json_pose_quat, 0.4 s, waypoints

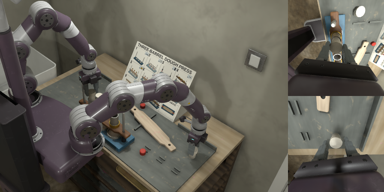R 476 -448 71, 0 1 -100, 100 9 0, 52. L 341 81 216, 0 0 -100, 94 -34 0, 40. Base. Camera -467 -836 1226, 61 45 -65, 62 -78 4
{"right": {"position": [0.476, -0.448, 0.071], "rotation": [0.003, -0.674, -0.739, -0.002], "gripper": 0.052}, "left": {"position": [0.341, 0.081, 0.216], "rotation": [0.002, -0.819, -0.574, 0.001], "gripper": 0.040}, "base": [0.000, 0.000, 0.000]}

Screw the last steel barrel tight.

{"right": {"position": [0.476, -0.448, 0.065], "rotation": [0.002, -0.674, -0.739, -0.002]}, "left": {"position": [0.340, 0.081, 0.196], "gripper": 0.037}}
